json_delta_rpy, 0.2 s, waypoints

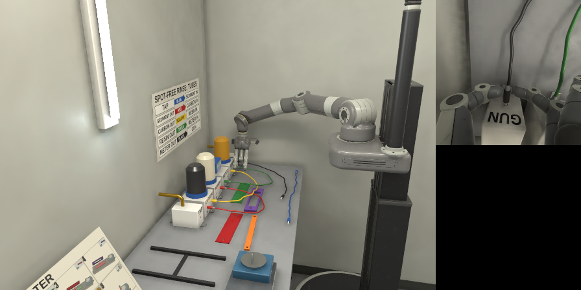R 648 -435 834, 3 0 -100, -10 99 -1, 18, tips 0 -22 158, 30 125 157, 0 20 160, -30 125 157. Base. Camera 228 1478 1570, 27 -91 -30, -96 -28 -3

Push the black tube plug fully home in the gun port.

{"arm": {"position": {"x": -5.8, "y": 0.2, "z": -3.5}, "rotation": {"roll": 1.2, "pitch": -11.3, "yaw": -1.7}, "thumb": {"thumb_x": 0.0, "thumb_y": 0.1, "thumb_z": 0.4}, "index": {"index_x": 0.0, "index_y": 1.5, "index_z": -1.4}, "middle": {"middle_x": 0.0, "middle_y": 0.1, "middle_z": -0.1}, "ring": {"ring_x": 0.0, "ring_y": -0.1, "ring_z": 0.1}}}
